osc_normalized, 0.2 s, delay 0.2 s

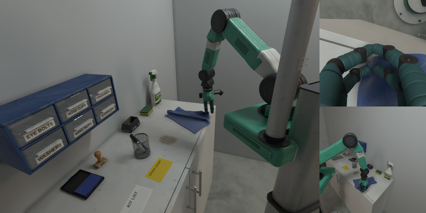R 485 30 34, -1 -9 -100, -89 46 -4, 0, tips 18 -4 146, 18 5 147, -18 6 145, -18 -10 145. Camera -397 626 598, 86 -26 -44, -33 -94 -9

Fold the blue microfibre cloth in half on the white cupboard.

[-0.064, 0.074, 0.111, -0.097, -0.100, -0.106, 1.00, 0.000, 0.000, 0.000, 0.000, 0.000, 0.000, 0.000, 0.000, 0.000, 0.000, 0.000, 0.000]
